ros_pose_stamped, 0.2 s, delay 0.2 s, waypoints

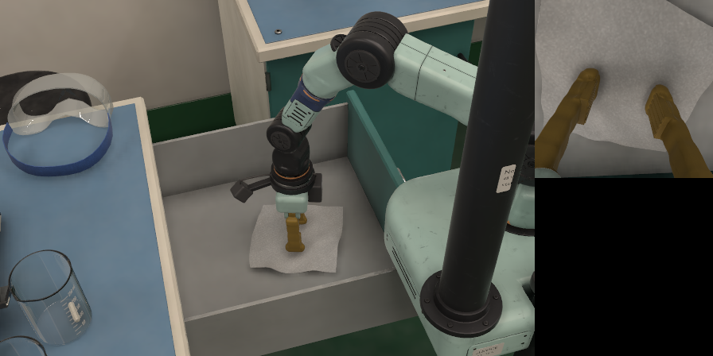R 273 251 22, 0 0 -100, 94 -33 0, 44. Camera -449 408 889, 70 -11 -71, -23 -97 -7
pose: {position: {x: 0.2726, y: 0.2506, z: 0.0216}, orientation: {x: 0.816, y: 0.578, z: 0.000, w: 0.000}}
gripper: {position: 0.0441}

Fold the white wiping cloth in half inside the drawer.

pose: {position: {x: 0.2728, y: 0.2507, z: 0.0195}, orientation: {x: 0.816, y: 0.578, z: 0.001, w: 0.000}}
